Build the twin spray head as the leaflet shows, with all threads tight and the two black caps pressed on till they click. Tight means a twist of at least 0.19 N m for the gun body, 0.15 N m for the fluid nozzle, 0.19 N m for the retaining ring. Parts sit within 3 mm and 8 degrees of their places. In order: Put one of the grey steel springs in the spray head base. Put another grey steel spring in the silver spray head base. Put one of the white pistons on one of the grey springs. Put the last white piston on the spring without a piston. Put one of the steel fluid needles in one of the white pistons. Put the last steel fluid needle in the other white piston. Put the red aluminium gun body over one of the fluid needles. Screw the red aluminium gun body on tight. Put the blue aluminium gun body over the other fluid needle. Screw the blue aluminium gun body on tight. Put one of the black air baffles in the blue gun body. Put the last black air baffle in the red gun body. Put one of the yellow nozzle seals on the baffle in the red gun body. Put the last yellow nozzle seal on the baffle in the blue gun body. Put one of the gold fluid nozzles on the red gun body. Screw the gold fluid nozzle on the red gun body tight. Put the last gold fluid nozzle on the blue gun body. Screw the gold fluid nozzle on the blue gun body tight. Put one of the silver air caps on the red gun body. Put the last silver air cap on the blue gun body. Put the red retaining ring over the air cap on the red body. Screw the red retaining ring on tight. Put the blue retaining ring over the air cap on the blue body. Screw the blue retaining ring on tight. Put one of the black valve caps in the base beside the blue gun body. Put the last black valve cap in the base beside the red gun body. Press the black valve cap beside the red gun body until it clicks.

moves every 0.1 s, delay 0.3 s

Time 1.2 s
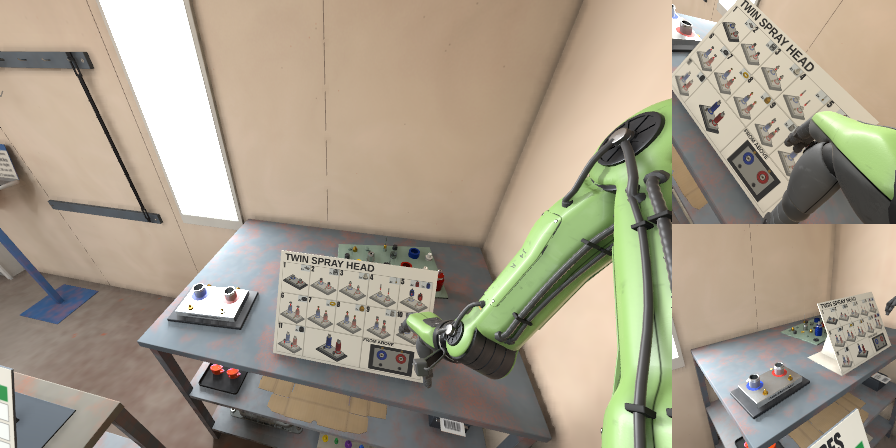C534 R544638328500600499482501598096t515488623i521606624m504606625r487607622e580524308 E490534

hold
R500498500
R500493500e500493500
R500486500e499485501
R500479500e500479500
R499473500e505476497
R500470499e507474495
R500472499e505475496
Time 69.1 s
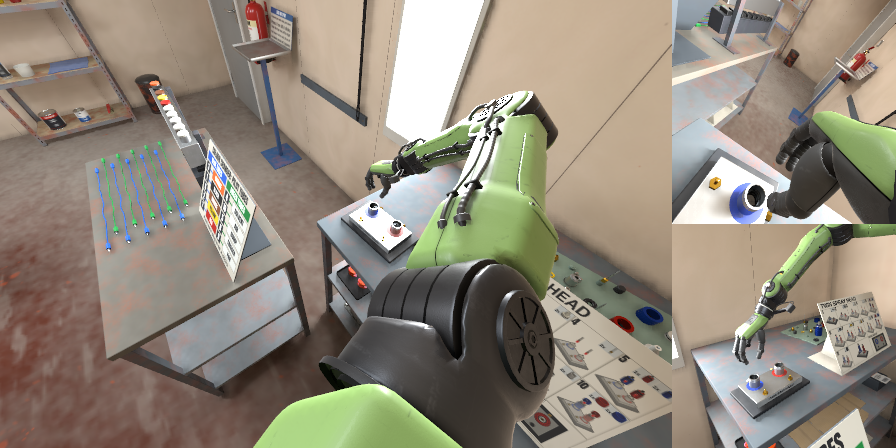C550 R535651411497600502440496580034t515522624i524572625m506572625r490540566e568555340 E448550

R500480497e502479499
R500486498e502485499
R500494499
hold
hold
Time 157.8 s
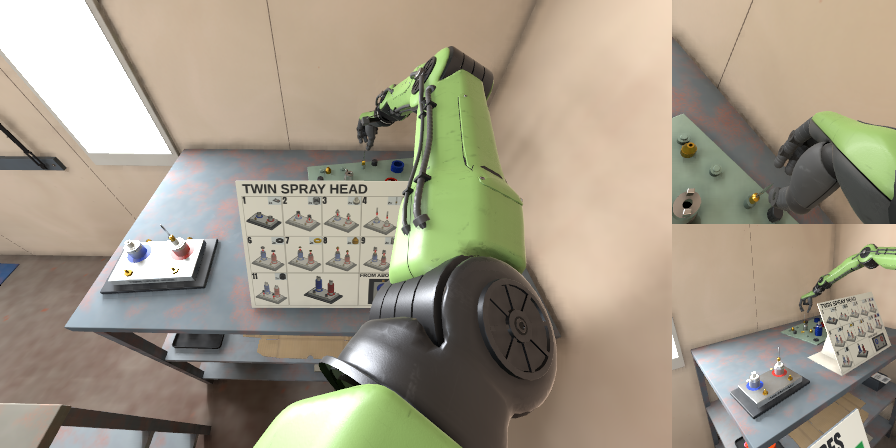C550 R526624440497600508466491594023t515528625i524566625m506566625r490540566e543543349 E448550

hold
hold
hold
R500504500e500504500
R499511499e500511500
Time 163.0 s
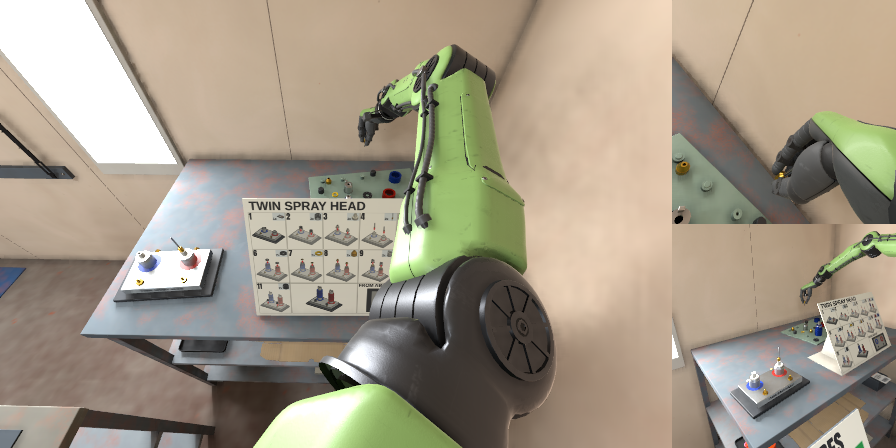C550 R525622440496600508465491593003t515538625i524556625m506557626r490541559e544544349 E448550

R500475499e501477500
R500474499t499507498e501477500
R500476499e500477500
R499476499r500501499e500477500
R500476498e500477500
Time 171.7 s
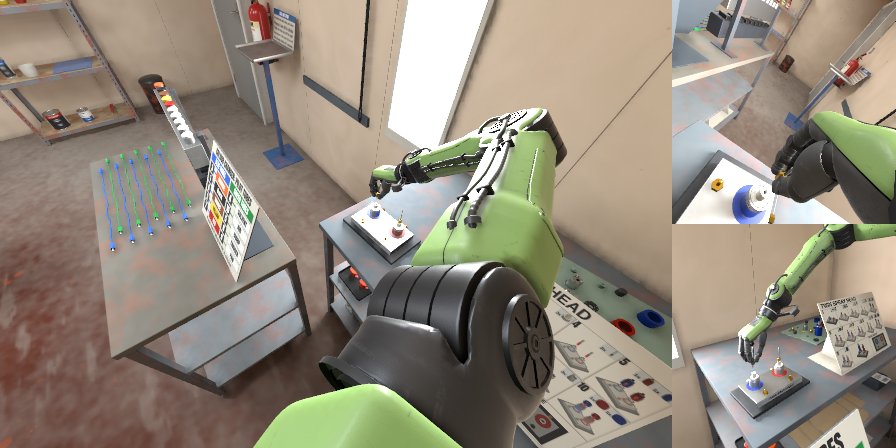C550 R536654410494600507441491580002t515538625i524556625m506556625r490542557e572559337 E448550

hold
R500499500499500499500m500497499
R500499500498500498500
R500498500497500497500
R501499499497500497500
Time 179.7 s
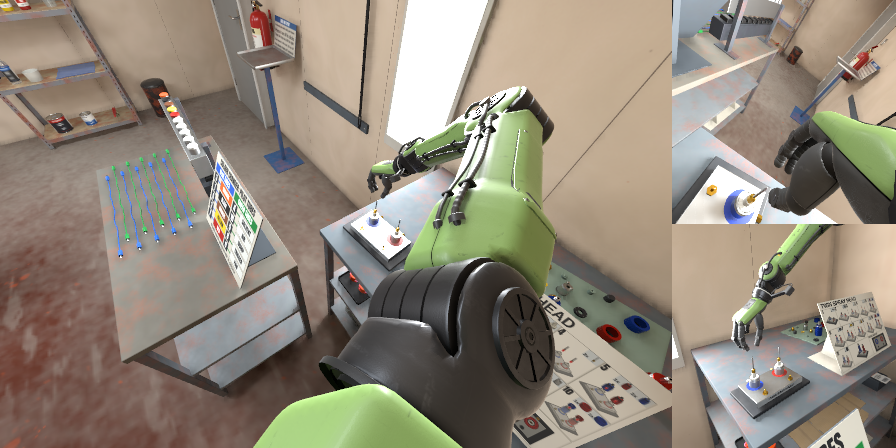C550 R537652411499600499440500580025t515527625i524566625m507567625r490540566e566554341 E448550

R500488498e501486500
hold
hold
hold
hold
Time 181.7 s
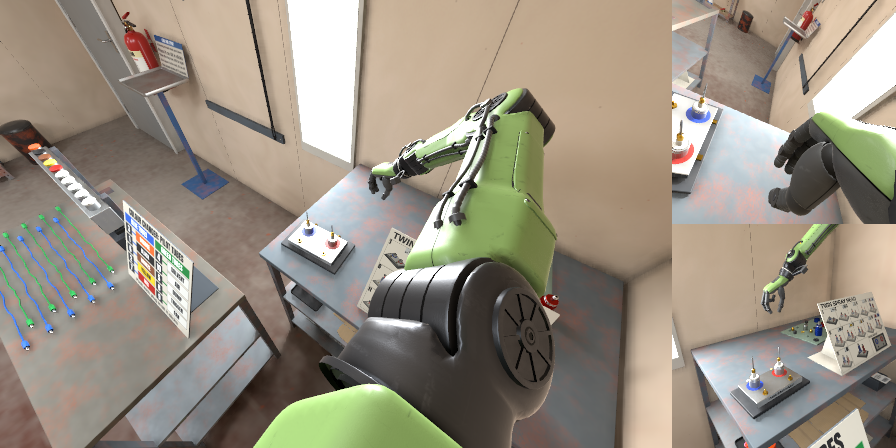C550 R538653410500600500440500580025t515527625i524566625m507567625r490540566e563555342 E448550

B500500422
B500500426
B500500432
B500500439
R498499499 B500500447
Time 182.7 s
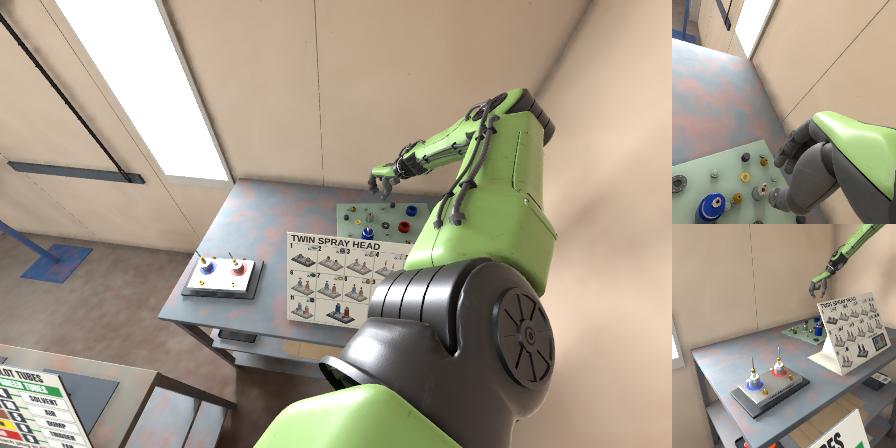C550 R537653410500600500441500581025t515527625i524566625m507567625r490540566e565555341 E448550

hold
R499500500
hold
hold
hold
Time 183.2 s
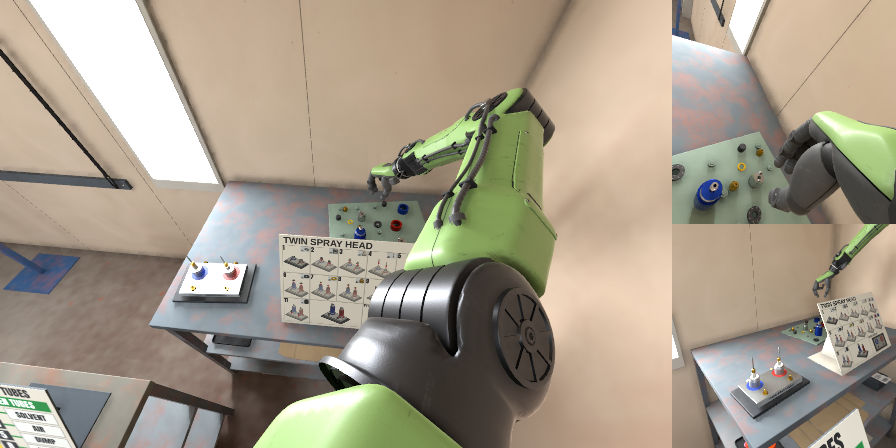C550 R537653410500600500440500580025t515527625i524566625m507567625r490540566e567554340 E448550

R504501500t500494500i500507500m500506500
R509501500500501500500t500485500i500515500m500514500
R515503501500502500500t500485500i500515500m500514500
R521504500500503500500
R527506499500503500500
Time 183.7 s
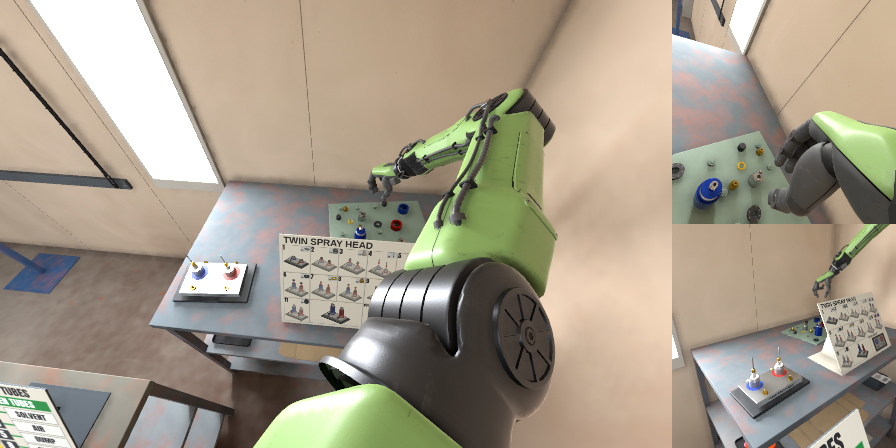C550 R538653410500600500440500580032t515524625i524570625m507571625r490540566e567555340 E448550

R530507499501504500500
R530507498501504500500
R530507497500504500500
R530507496500504500500
R530507495500503500500
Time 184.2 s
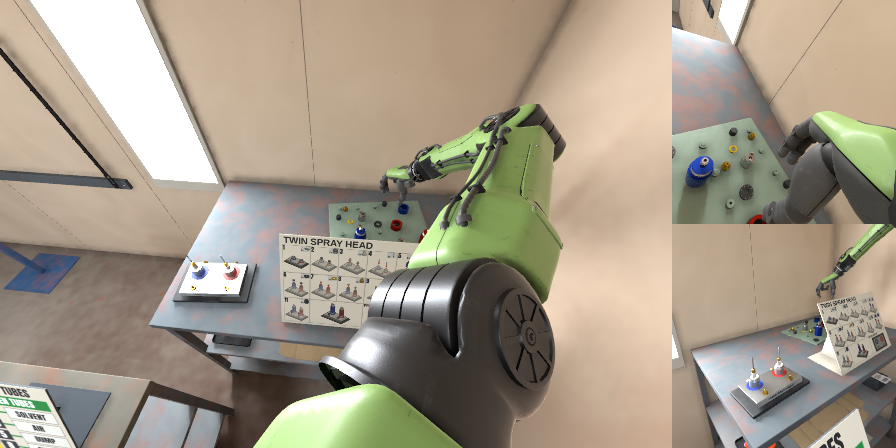C550 R550656410500600501445499584056t515511625i524583625m507582625r490540566e571558337 E448550

R530507493500503500500
R530508493500504500500
R528508492500504500500
R527508491500503500500
R528508489499503500500
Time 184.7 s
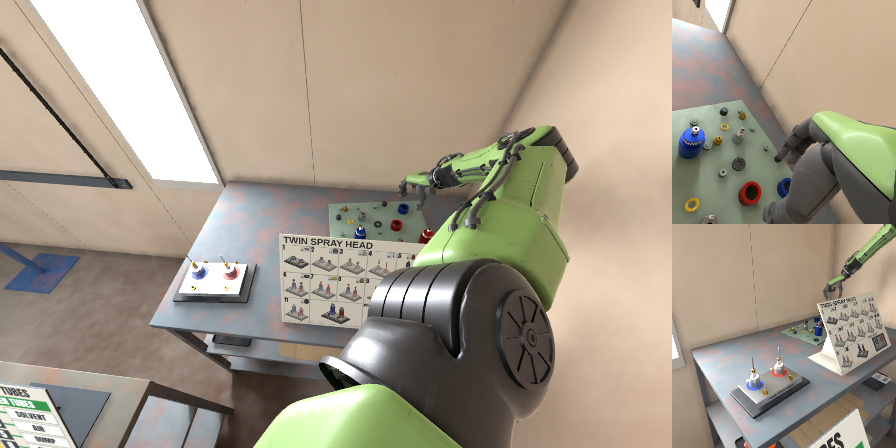C550 R566659408499600500450499587057t515511625i524583625m507582625r490540566e577564332 E448550

R527509488499503499500
R525509488499503499500
R521507490500503500500
R516505492500502500500
R511503494
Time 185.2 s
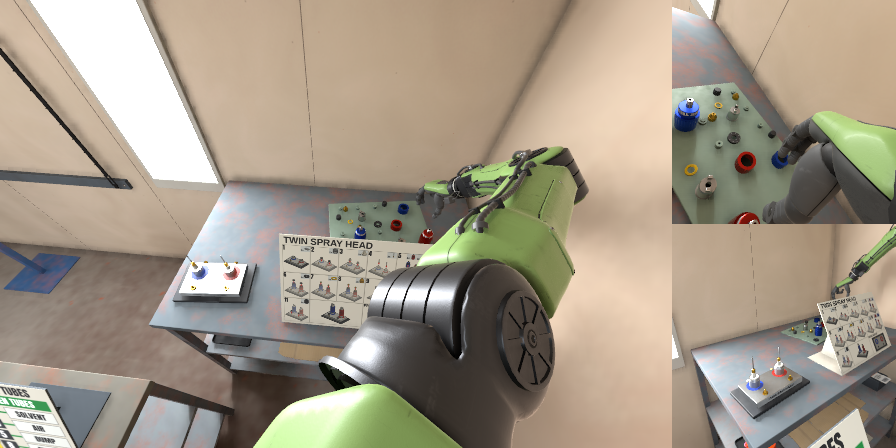C550 R580664403500600500456500590057t515511625i524583625m507582625r490540566e582569327 E448550

R506502497
R502500499500501500500
hold
hold
hold
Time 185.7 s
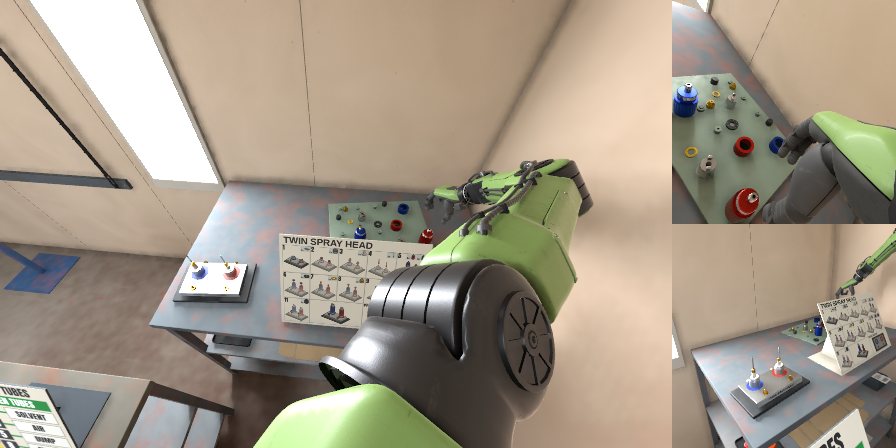C550 R587666400500600500458500591057t515511625i524583625m507582625r490540566e584572324 E448550

hold
R500502499
R500509499e500509500
R499518500e500517500
R500524501e500524500
R500526501e500525499
R500524501e500524500
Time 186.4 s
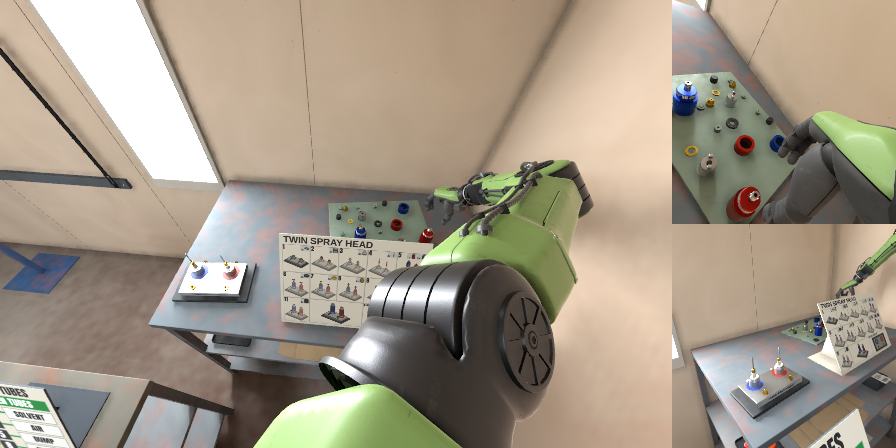C550 R587666399500600500458500591057t515511625i524583625m507582625r490540566e584572324 E448550

R500519500e499520501
R500510500e499511501
hold
hold
hold
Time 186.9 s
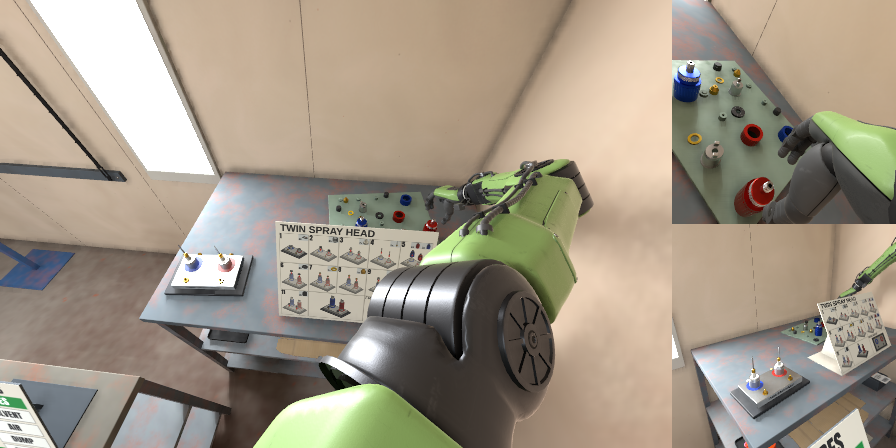C550 R587666399500600499458500591057t515511625i524583625m507582625r490540566e584572324 E448550

hold
hold
R500503500e500503500
R500510500e500510500
R500518500e500518500
R500525500e501524499
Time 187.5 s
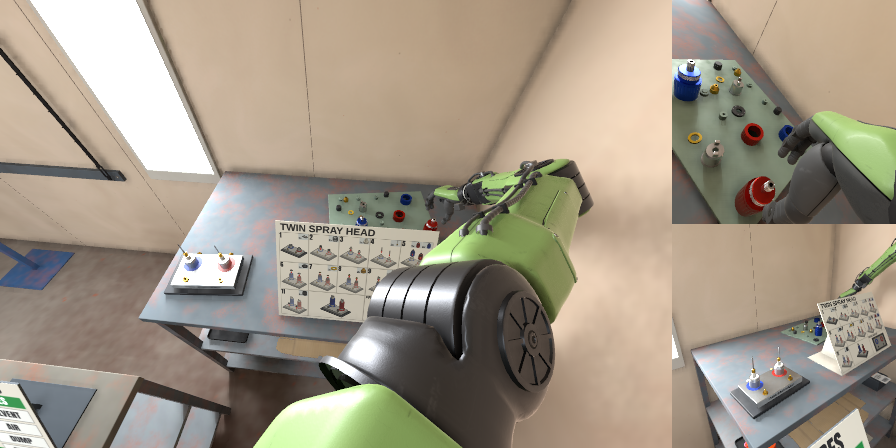C550 R587666400500600499458500591057t515511625i524583625m507582625r490540566e584572324 E448550

R500529501e501526498
R500528501e501526498
R500524501e500523500
R500519501e499520502
R500511501e499513503
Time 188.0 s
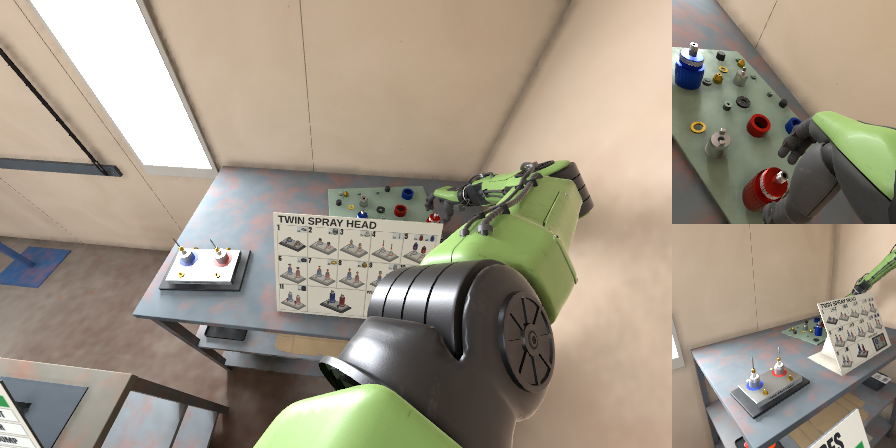C550 R587667399500600500459500591057t515511625i524583625m507582625r490540566e584573324 E448550

hold
hold
hold
hold
Rt500502500i500499500m500499500
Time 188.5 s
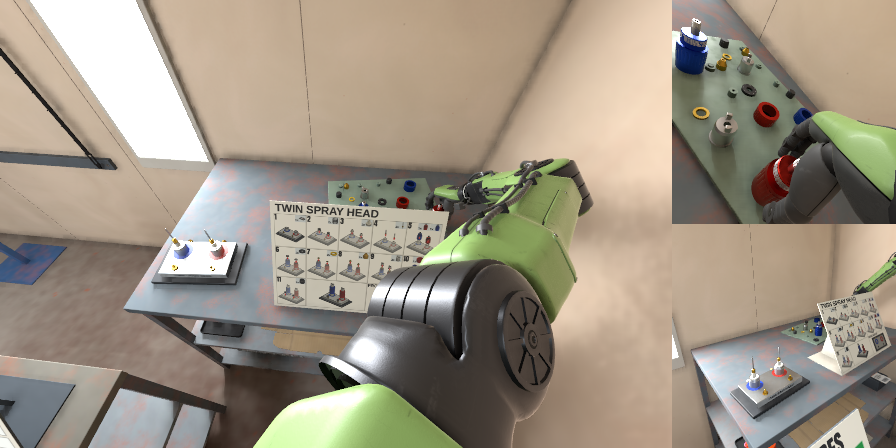C550 R587666400500600499458500591057t515511625i524583625m507582625r490540566e584572324 E448550

Rt500506500i500495500m500495500
hold
Rt500505500i500495500m500495500
Rt500504500i500495500m500495500
Rt500504500i500495500m500495500
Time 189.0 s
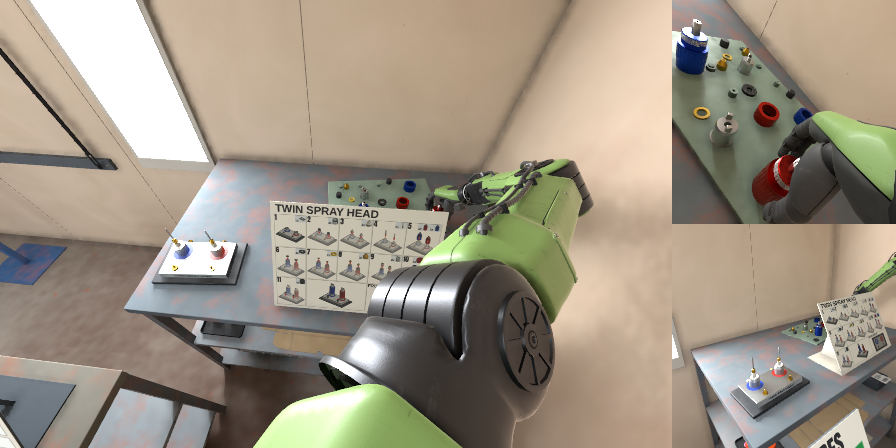C550 R587666399500600499458500591055t515512625i524582625m507582625r490540566e584572324 E448550

Rt500504500i500495500m500495500
Rt500504500i500495500m499500500
Ri499499499m499498499
Rt501509498i499497499m500495498r500500498
Rt501513497i499495499m500493498r500500497
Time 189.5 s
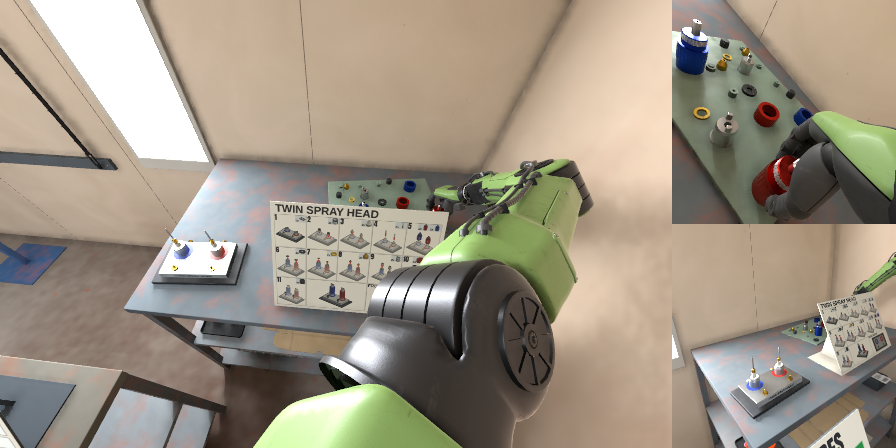C550 R587666399500600499458500591039t515519625i524573626m507574626r490540566e584572324 E448550

Rt501509498m500495499
Rt501509498i499494499m500494499r500500497
Rt500510498r500500497
hold
Rr500500497
Rt500511498
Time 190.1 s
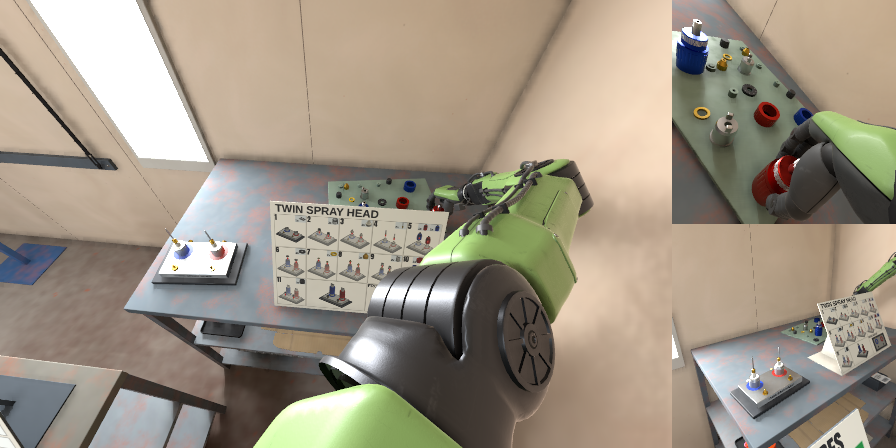C550 R587666399500600499458500591037t515520624i524573625m506573625r490540562e584572324 E448550

Rr500501497
Rt501512498
Ri500494499
Rm500494498r500501499
hold
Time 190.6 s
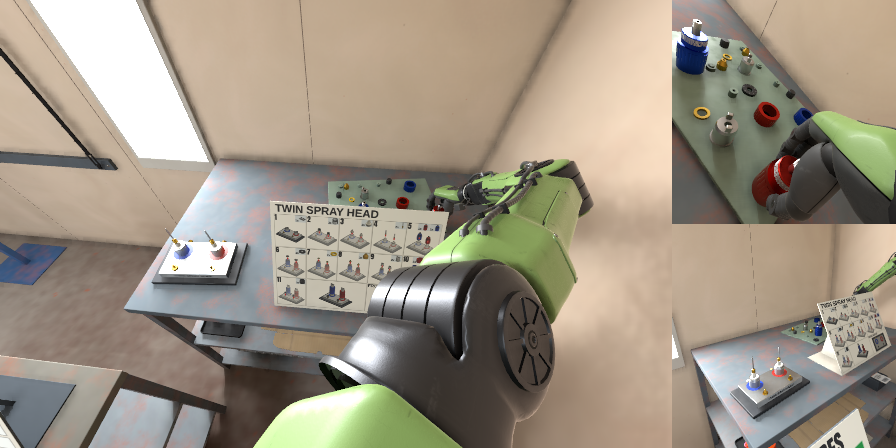C550 R587666399500600500458500591037t515520624i523573625m506573625r490541557e584573324 E448550

Rt501513498r500501499
R500499500i499494499
R500495500m500494498e500496501
R500489500t500514497i499493499m500493498e500489501
R500481499e500482500
R500475499e500477501
R499470499e499473502
R499470499e498473503
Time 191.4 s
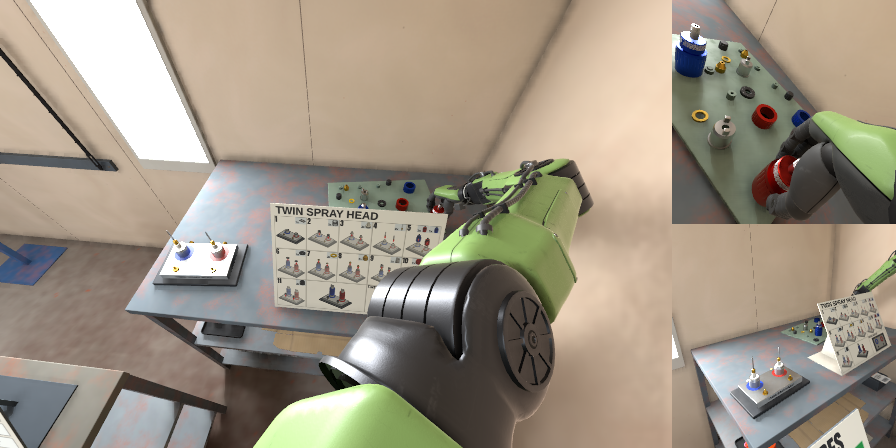C550 R587666399500600499458500591037t514520624i524572625m506573625r490543556e584573324 E448550

R499472499e499474502
R499473498e499475501
R499474498e500476501
R499474498e500476500
R499474498t502514497e500476501
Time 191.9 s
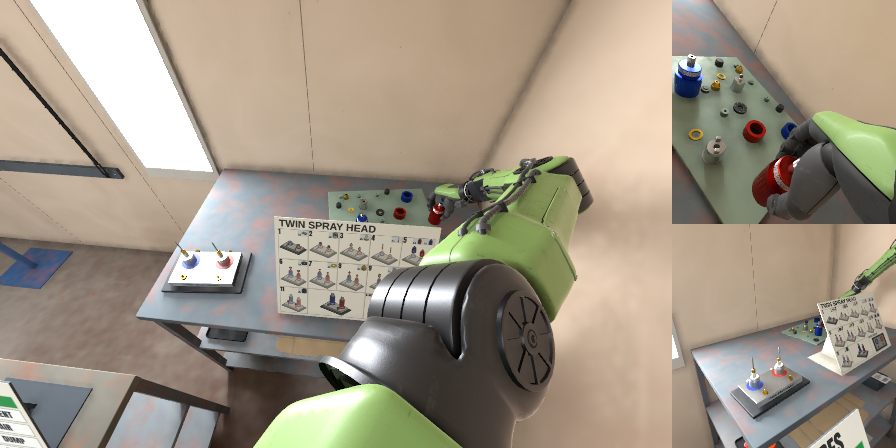C550 R587665400499600498458501591037t514521624i524572625m506573625r490543556e583573325 E448550

R499475498e500477500
R499474498e500476501
R499476498e500477500
R500480498e501479499
R499487498e501486498
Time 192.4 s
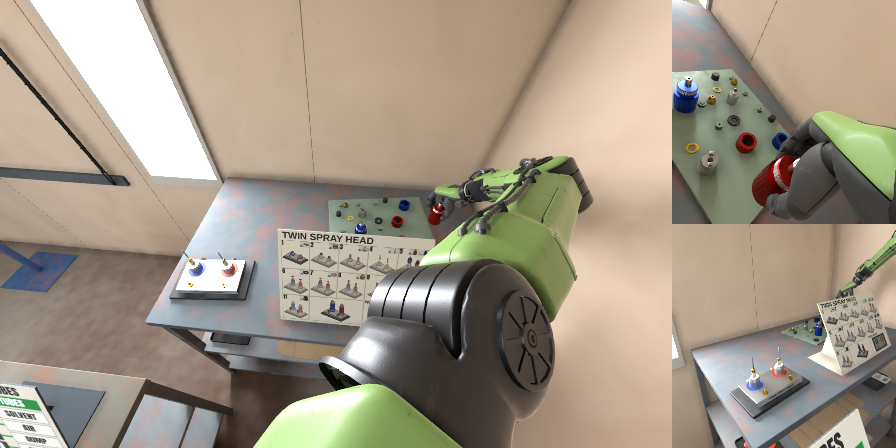C550 R587665400499600498458501591037t515521624i524572625m506573625r490543556e583573325 E448550

hold
hold
hold
hold
hold
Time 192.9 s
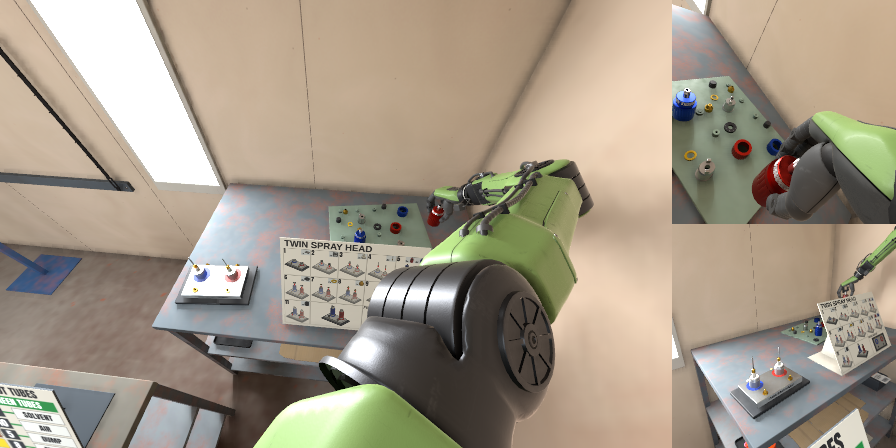C550 R587666399500600500458500591037t515521624i524572625m506573625r490543556e584572324 E448550

R500498499 B500500501
B500500510
B500500525
R498499501 B500500541
B500500554
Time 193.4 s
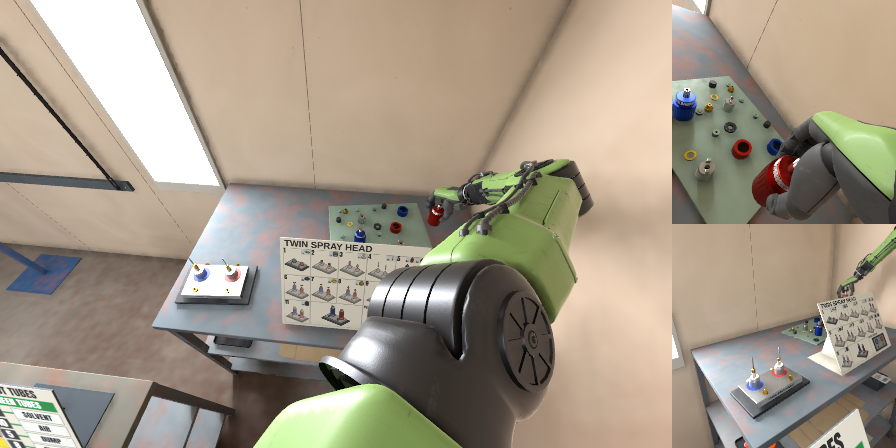C550 R587666399500600499458500591037t515521624i524572625m506573625r490543556e584573324 E448550

R496499501 B500500565
R497499500500499499500 B500500573
B500500576
B500500575
B500500571
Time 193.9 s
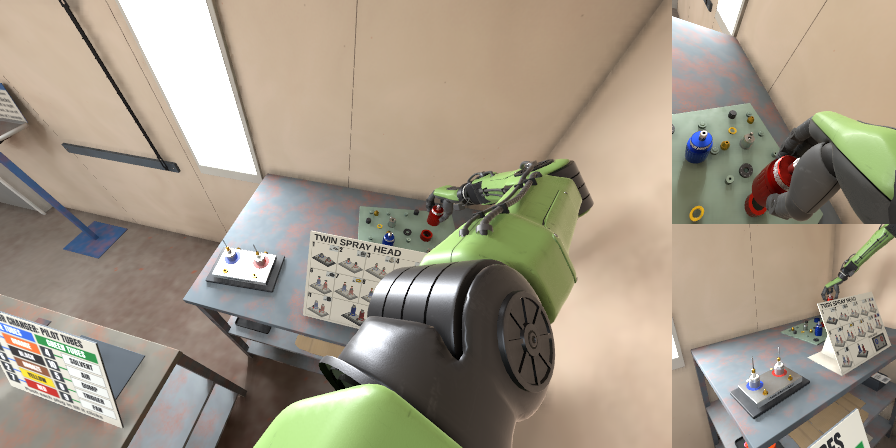C550 R586666400500600499458500591037t515521624i524572625m506573625r490543556e586572322 E448550

B500500562
B500500551
R501499499 B500500538
R502499499 B500500523
B503500508
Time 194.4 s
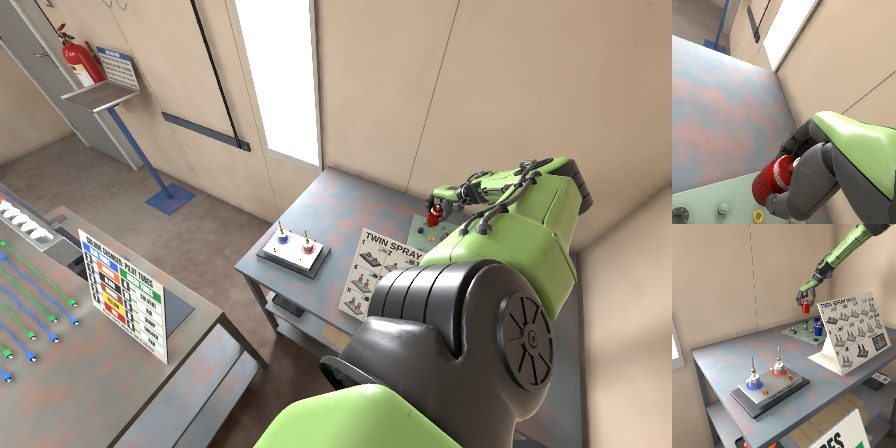C550 R587666399500600499458501591037t515521624i524572625m506573625r490543556e586572323 E448550

R503499499500501501500 B514500501
B530500498
B542500499
B545500499
B539500500
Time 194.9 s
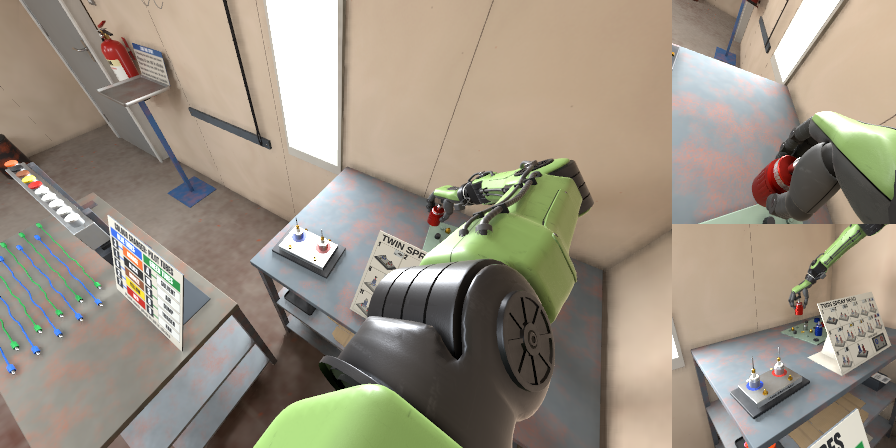C550 R586666400499600500458500591037t515521624i524572625m506573625r490543556e583572325 E448550

B525500500
B509500504
B500500516
B498500528
R497499500 B499500530
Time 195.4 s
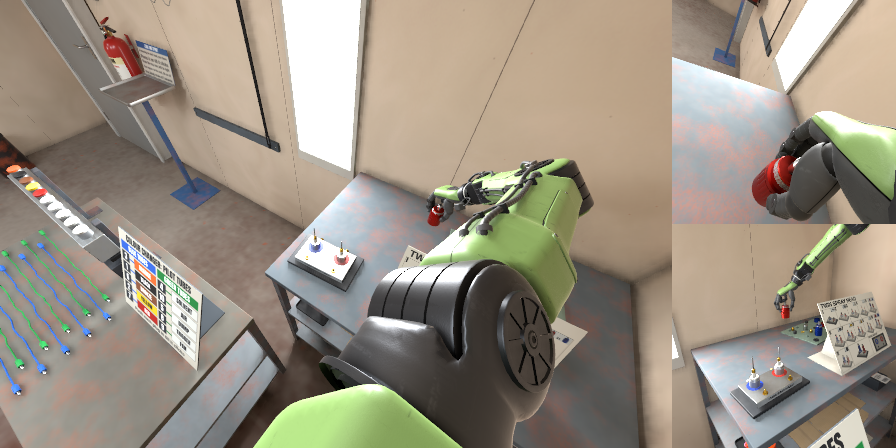C551 R588666399500600499458501591037t515521624i524572625m506573625r490543556e587572322 E448550

B500500518
R497500502
hold
hold
hold
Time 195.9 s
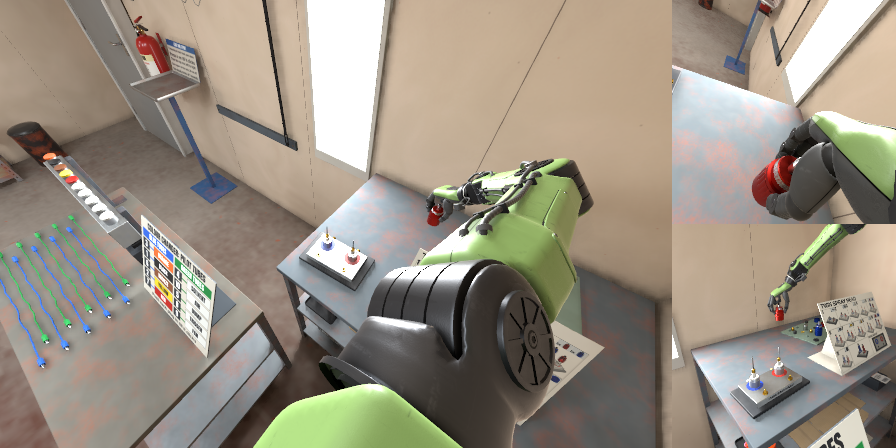C551 R587666399500600499458501591037t515521624i524572625m506573625r490543556e585572323 E448550

hold
hold
hold
hold
hold
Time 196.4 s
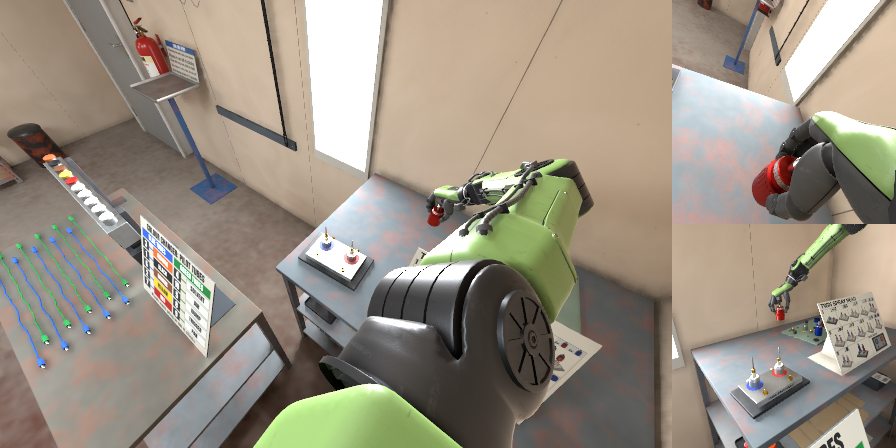C550 R587666399500600499458500591037t515521624i524572625m506573625r490543556e584572324 E448550

R496499500500499500500
R489500501500498500500
R482500502500497500500
R478500502500496500500
R473499502501494500500
